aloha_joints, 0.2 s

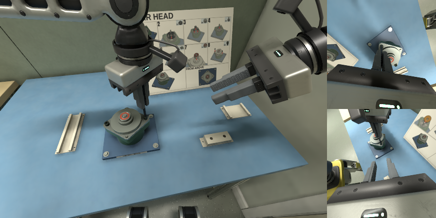R joints 138 73 -126 134 -47 45 143, 329 -117 205, 12 76 -64, 99 -16 0, 30. L joints 112 26 -97 112 109 -86 -44, 357 51 147, 0 1 -100, -79 62 0, 5. Torso joints 379. Base. Camera 119 -1 390, 66 0 -75, -1 -100 0
[1.947, 0.449, -1.692, 1.954, 1.899, -1.497, -0.766, 0.05, 2.408, 1.275, -2.207, 2.331, -0.813, 0.784, 2.502, 0.27, 0.379, 0.000, 0.000, 0.000]

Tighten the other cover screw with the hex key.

[1.901, 0.457, -1.647, 1.958, 1.868, -1.524, -1.198, 0.00, 2.404, 1.276, -2.211, 2.333, -0.818, 0.779, 2.499, 0.27, 0.382, 0.000, 0.000, 0.000]
